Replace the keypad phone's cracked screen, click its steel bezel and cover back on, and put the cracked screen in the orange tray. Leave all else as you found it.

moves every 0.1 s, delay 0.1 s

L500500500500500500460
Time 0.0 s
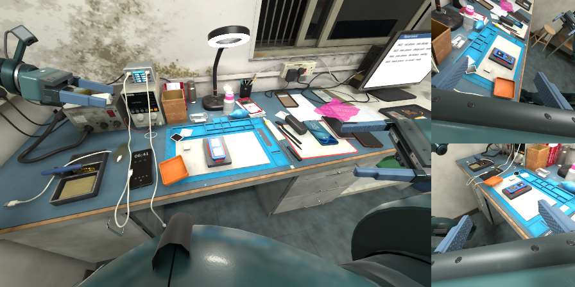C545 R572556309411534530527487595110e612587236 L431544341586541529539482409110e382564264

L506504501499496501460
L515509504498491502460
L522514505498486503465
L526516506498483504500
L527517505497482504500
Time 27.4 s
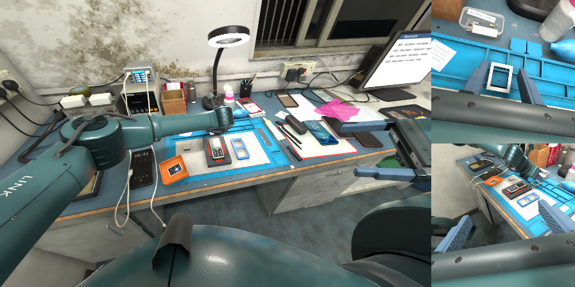C545 R572556309411534530527487595110e612587236 L495603384485569571598500521049e446547301

L499509500
L500505499
hold
hold
L500500500500500500483
hold
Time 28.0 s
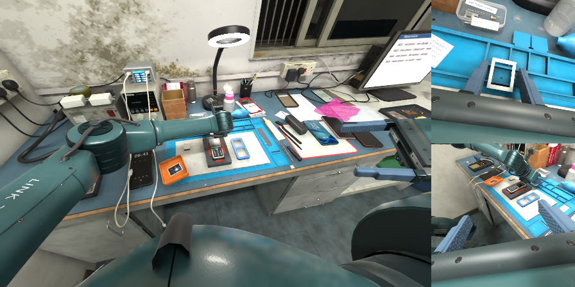C545 R572556309411534530527487595110e612587236 L495605384485569571598500521049e446548301

hold
hold
hold
hold
L500488498
L500478493
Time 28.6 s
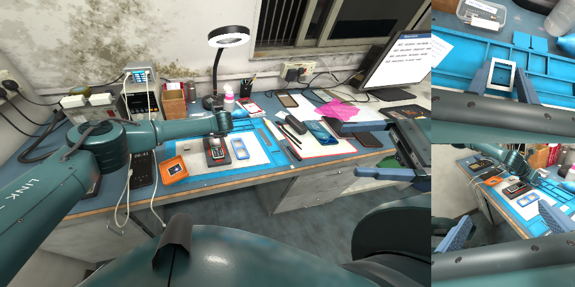C545 R572556309411534530527487595110e612587236 L495605384485569571598500521041e445547301

L501476479
L502483464
L502491457
L502497456
L502501464
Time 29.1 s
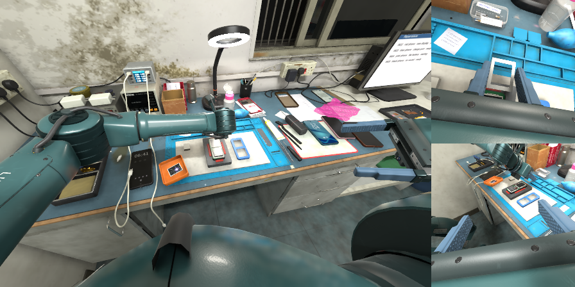C545 R572556309411534530527487595110e612587236 L496596370485569571598500520041e437542302

L501502474
L500504486
L500506494
hold
hold
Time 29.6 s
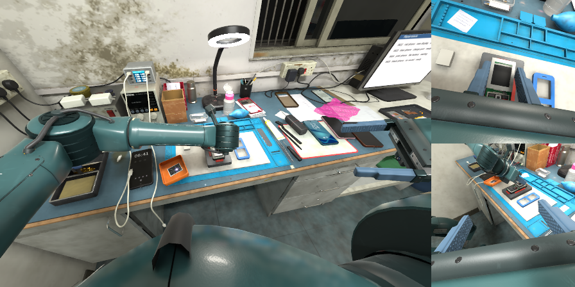C545 R572556309411534530527487595110e612587236 L496597358484569571598501521041e434543302

L501500500
hold
hold
L500503500
L500506500499500499500e500500500
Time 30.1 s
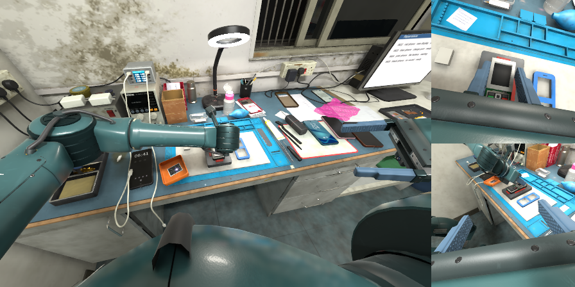C545 R572556309411534530527487595110e612587236 L496598358484569571598501521041e435543302

L501507501
L500506501
hold
L500503500
L500501500
L500499500
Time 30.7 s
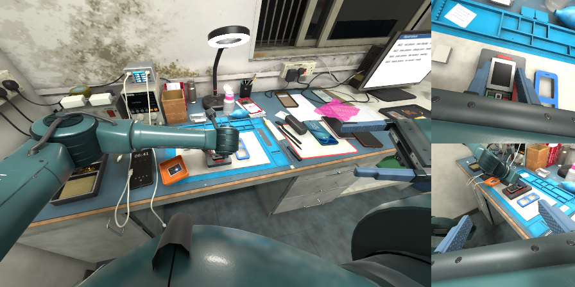C545 R572556309411534530527487595110e612587236 L496600359485570570598500521041e435544302

hold
hold
L500499500500500500514
L500499500500500500509
hold
hold
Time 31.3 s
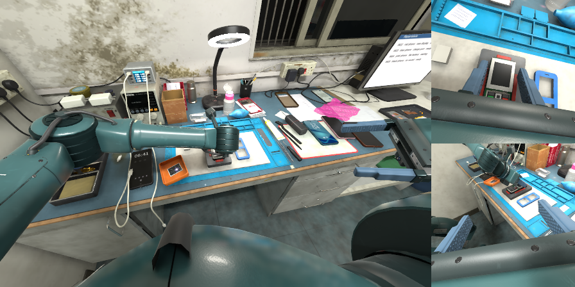C545 R572556309411534530527487595110e612587236 L496599359485570570598500521050e435543302

L506497500500500500507
L517491499
L532490497501501500500
L545494496501501501500
L548501496501500501500
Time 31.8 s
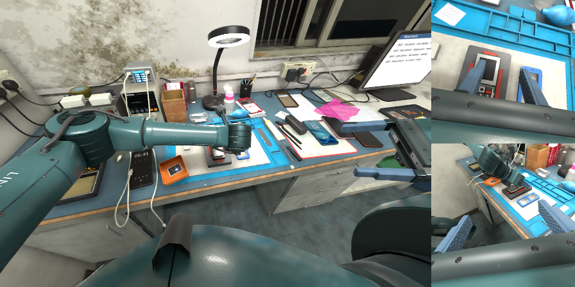C545 R572556309411534530527487595110e612587236 L506596358485569571598500520057e441543302

L540506496
L525508498501500500500
L511508499501501500500
L503506500
L500503500
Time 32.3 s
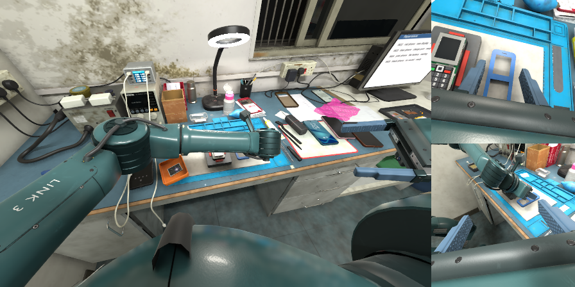C545 R572556309411534530527487595110e612587236 L521600357485568571598501520057e459546300

hold
hold
hold
L500508500
L500515501
L500514500
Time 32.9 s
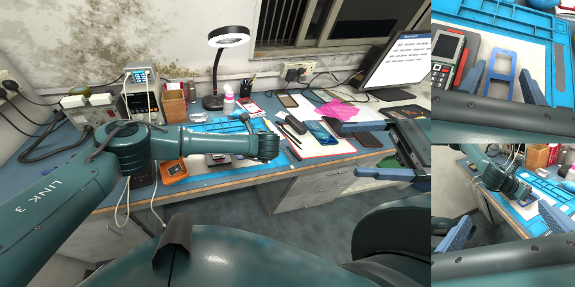C545 R572556309411534530527487595110e612587236 L521603357485568571598501520057e459548300

L500509500
L500504500
L500502500
hold
L500500500500500500482
L500500500
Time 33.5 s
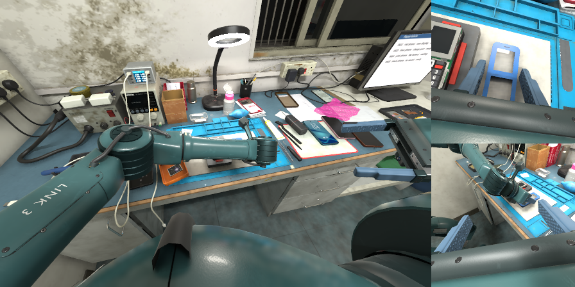C545 R572556309411534530527487595110e612587236 L521606357485568572598501520057e459549299

hold
hold
hold
hold
L498489500
L494479499
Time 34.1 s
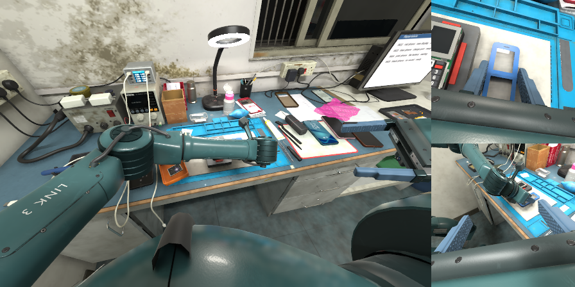C545 R572556309411534530527487595110e612587236 L521605357485568572598501520049e459549299

L481476497
L467481495
L458489494
L459497493e459492502
L466500494e467493500
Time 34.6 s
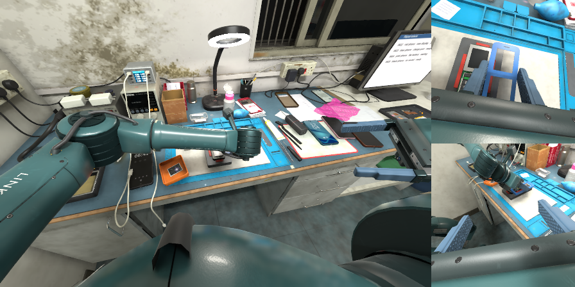C545 R572556309411534530527487595110e612587236 L506596354485568572598500520049e445543302

L476502496
L487504498
L495505499
hold
hold
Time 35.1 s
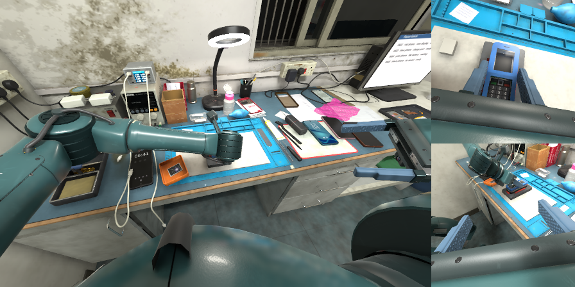C545 R572556309411534530527487595110e612587236 L497597353485568571598501520049e434542302

hold
L500504500
L501508500
L501509500
L500507500
L500505500
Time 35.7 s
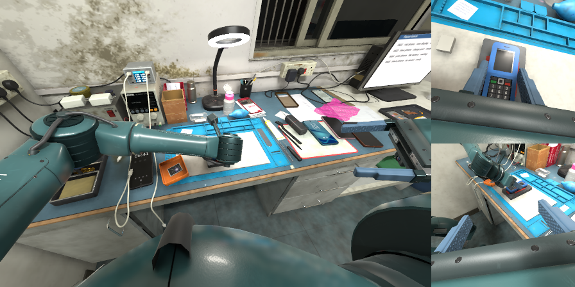C545 R572556309411534530527487595110e612587236 L498600353485568572598501520049e435544302

L500503500
L500501500
L500499500
L500498500
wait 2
L500498500500500500514
L500498500500500500509
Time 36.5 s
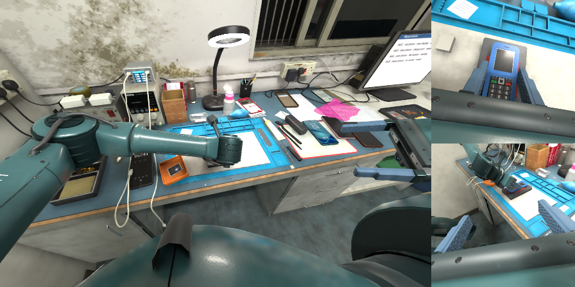C545 R572556309411534530527487595110e612587236 L498600353485568572598501520053e435544301

hold
hold
L500495500
L500484499
L501472494500500500522
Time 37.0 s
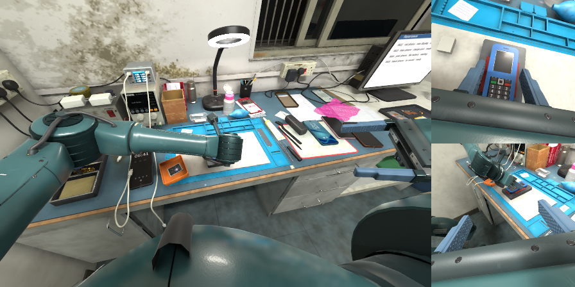C545 R572556309411534530527487595110e612587236 L498597353485568572598501520058e435542302

L503465485
L504463478
L505466474
L504473476
L504481482
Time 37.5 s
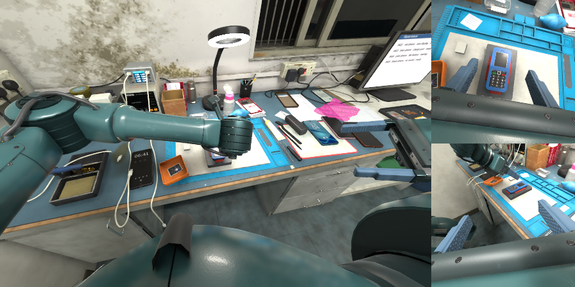C545 R572556309411534530527487595110e612587236 L500580343485568572598501520080e434535302

L502490490
L501496496
hold
hold
hold
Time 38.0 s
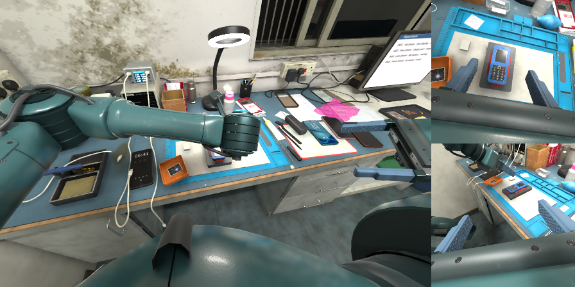C545 R572556309411534530527487595110e612587236 L500576339485568572598501520080e435532302

L500500500
hold
hold
hold
hold
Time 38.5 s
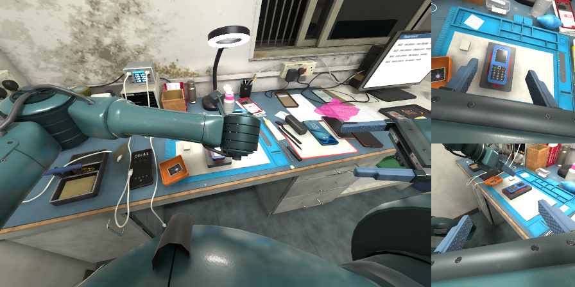C545 R572556309411534530527487595110e612587236 L500576339485568571598501520080e435532302

done
